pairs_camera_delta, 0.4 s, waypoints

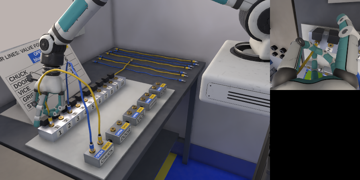R -310 89 873, -13 97 22, 97 7 25, 0, tips 0 -6 132, 88 -29 145, 3 4 131, -8 8 134, -89 -29 145. Base. Camera 1442, -1 -88 -47

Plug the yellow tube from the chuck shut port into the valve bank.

position x=+1 y=+4 z=+1 rotation rx=+0.1 ry=+0.0 rz=-0.1 thumb thumb_x=+0 thumb_y=+14 thumb_z=-14 index index_x=+0 index_y=+0 index_z=+0 middle middle_x=-7 middle_y=-10 middle_z=-11 ring ring_x=+13 ring_y=-14 ring_z=-14 little little_x=-1 little_y=+0 little_z=+0 | base forward=+0 left=+0 turn_left=+0.0
